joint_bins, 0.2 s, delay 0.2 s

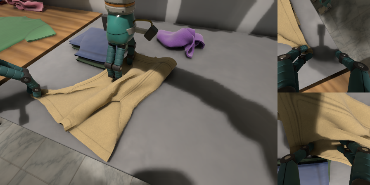R joints 91 -1 -86 53 87 -73 -106, 424 159 797, -3 2 -100, -100 2 3, 63, tips 0 -34 145, 12 48 146, -12 43 146. L joints 88 97 -125 138 -120 49 -149, 223 362 804, -2 2 -100, -81 58 2, 65, tips 0 39 146, 12 -50 147, -12 -38 147. Torso joints 480. Base. Head 20 52. Camera 178 25 1027, 58 21 -79, 34 -94 0

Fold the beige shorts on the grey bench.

128 128 128 128 128 128 128 120 128 128 128 128 128 128 128 128 128 127 129 131 130 125 125 138 94 128 128 128 128 130 127 128 128 128 128 128 128 128 128 128
